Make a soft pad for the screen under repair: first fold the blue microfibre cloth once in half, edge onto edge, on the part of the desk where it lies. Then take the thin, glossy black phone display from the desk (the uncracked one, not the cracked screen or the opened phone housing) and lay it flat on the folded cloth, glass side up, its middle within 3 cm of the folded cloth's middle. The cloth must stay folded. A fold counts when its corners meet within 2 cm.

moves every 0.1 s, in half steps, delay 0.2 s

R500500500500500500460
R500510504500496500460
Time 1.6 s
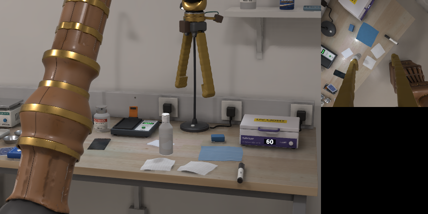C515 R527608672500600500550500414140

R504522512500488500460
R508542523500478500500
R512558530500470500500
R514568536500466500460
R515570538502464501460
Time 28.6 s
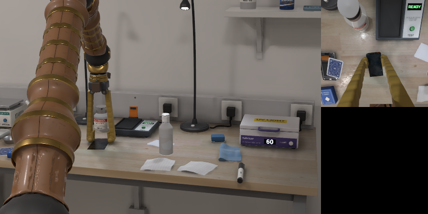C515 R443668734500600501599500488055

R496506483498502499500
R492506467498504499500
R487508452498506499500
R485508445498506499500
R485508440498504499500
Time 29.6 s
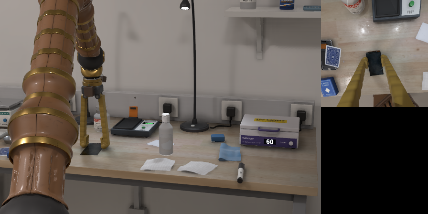C515 R437668715499600501598501480055

R484508438496506499500
R484508438
R484506438496504499500
R484506438496504499500
R485508440496502499500
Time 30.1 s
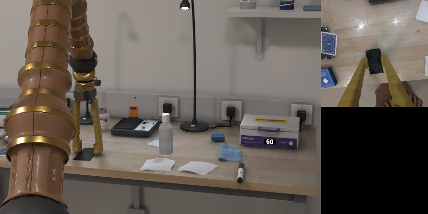C515 R433668700500600501597501475055

R484508442
R482508441
R484506442
R489508452
R492506465
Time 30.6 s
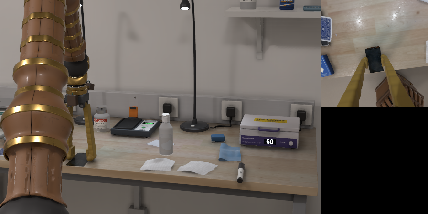C515 R429668685500600501597500474055

R495506481
hold
hold
hold
R497506490
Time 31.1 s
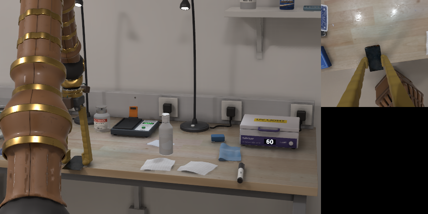C515 R428668679501600501597500474055

R495506481
R494506476
R494506478
R495506485
R498506495
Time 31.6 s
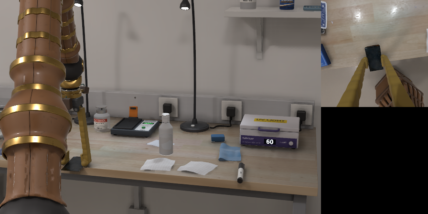C515 R427668675500600501597500474055

hold
hold
R500492500500500500525
R499480497
R498482484500498500500
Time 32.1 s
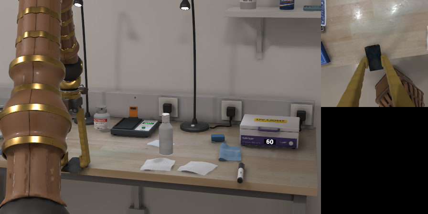C515 R426668674500600500596500474055

R495492468498496499500
R494500461500496500500
R493504463500496500500
R496504477
hold
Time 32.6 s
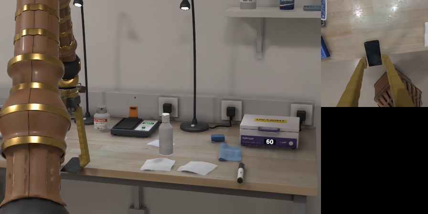C515 R425666667500600501597500476075

hold
hold
R501510498
R499524497
R499528497
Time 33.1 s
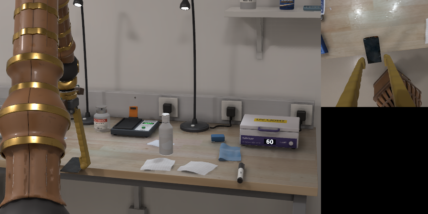C515 R425667665500600500597500477080

R500524500
R500516500
hold
hold
hold
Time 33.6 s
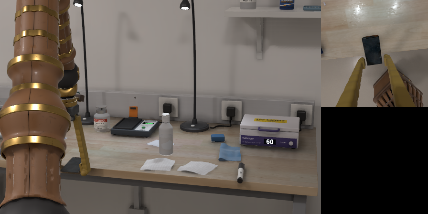C515 R425673665500600500597500477080

R500498500500500500480
hold
hold
hold
hold
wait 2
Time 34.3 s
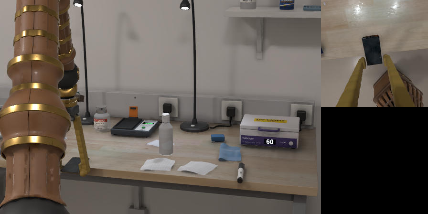C515 R425673665500600500597500477069

hold
hold
R500500500500500500497
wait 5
R500478500
R504458501497498501500
R512450507
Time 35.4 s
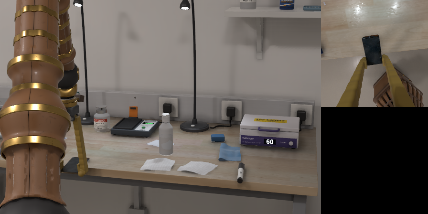C515 R425672665500600500597500477062

R527454513
R553458530497498501500
R580466538496498500500
R599476528
R605482512496498499500
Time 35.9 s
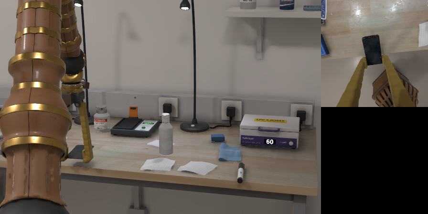C515 R433660669499600498598500478062

R609490491
R608496476496498499500
R609496470
R608498467496498499500
R608498467496498499500
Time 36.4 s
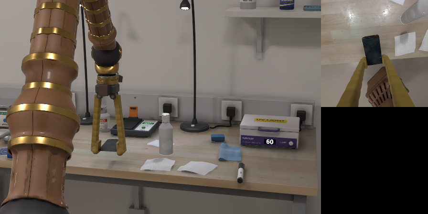C515 R462657669498600495598501480062

R609500470496498499500
R608498472497498497500
R609498474495498496500
R610498483494498498500
R613500493
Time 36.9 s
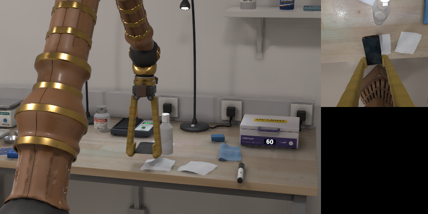C515 R492656661498600492598501481062

R612498506496498499500
R610498516494498498500
R607500528495498496500
R605498539497498497500
R601500549497498497500
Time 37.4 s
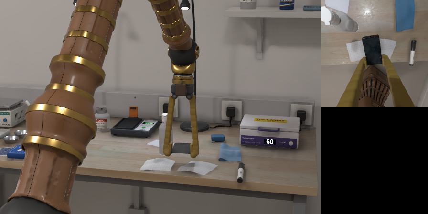C515 R522656661497599488599501483062

R597500554496498499500
R595500559
R593502558499498497500
R580516560497496497500
R565534558
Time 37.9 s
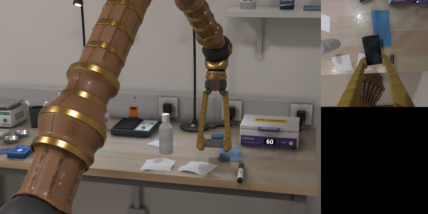C515 R549656675497599485599501484062

R538544545499498497500
R513542531
R500534517
R498522506
R499512502
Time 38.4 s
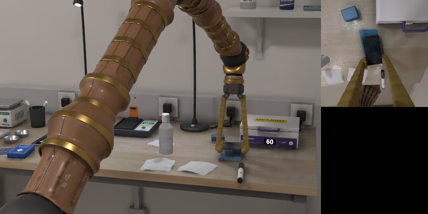C515 R561665687498598482599500486062

hold
hold
hold
R498498499500500500516
hold
R500500500
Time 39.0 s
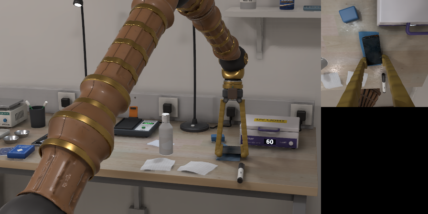C515 R561667687498599483599499486062

hold
hold
hold
hold
hold
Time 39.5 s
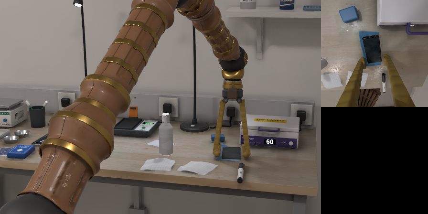C515 R561667687498599483599500486078

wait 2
R500476500504500501522
R501450498506500500500
R499420491512500498500
R497404481514500497500
R497396475516500498500
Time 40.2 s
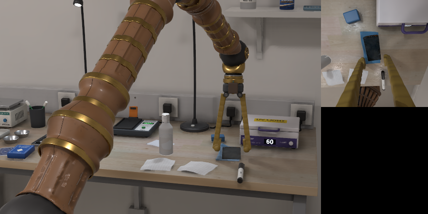C515 R561658687498599488599500486081

R496404473515500500500
R496424477511500500500
R498448484507502498500
R498476493
R501492498
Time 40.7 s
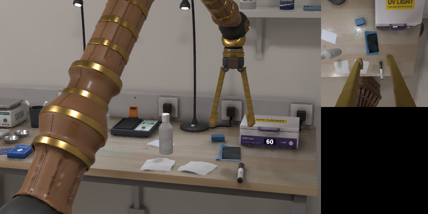C515 R560636681500600500599500486100

hold
R500498500
hold
hold
hold
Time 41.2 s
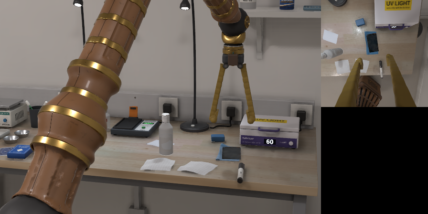C515 R560635680500600500599500486100

hold
hold
hold
hold
hold
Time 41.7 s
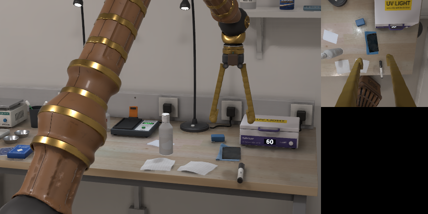C515 R560635680500600500599500486100

done
